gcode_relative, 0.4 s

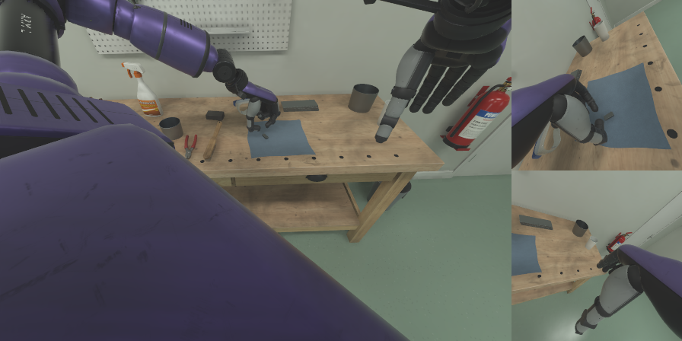R 696 104 312, 0 0 -100, 100 0 0, 168, tips 26 -18 216, 37 182 218, 7 183 219, -22 184 213, -49 181 180. L 727 590 40, 0 -1 -100, -97 26 -1, 11, tips 29 -55 196, 30 -109 198, 11 -76 130, -17 -70 116, -37 -68 105. Camera 116 56 589, 50 48 -72, 68 -73 -1

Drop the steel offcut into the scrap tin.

T2 G91 G1 X-0.5 Y-20.6 Z-26.5 A0.2 B0.0 C-1.4 S11.5
